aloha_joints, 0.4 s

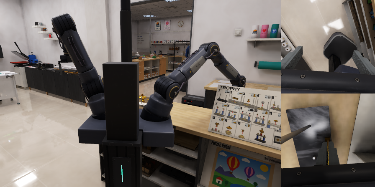R joints 49 39 -23 72 2 49 46, 287 -695 923, -4 -9 -99, -94 35 0, 2. L joints 10 -10 -17 100 -21 80 4, 278 439 1184, 0 0 -100, 50 -86 0, 110. Torso joints 592. Base. Camera -844 -136 1361, 96 8 -27, 8 -100 0
[0.180, -0.183, -0.305, 1.754, -0.368, 1.402, 0.074, 1.00, 0.853, 0.684, -0.397, 1.253, 0.032, 0.852, 0.797, 0.02, 0.592, 0.000, 0.000, 0.000]

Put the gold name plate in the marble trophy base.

[0.180, -0.183, -0.305, 1.753, -0.368, 1.402, 0.074, 1.00, 0.874, 0.688, -0.377, 1.240, 0.052, 0.878, 0.777, 0.00, 0.592, 0.000, 0.000, 0.000]
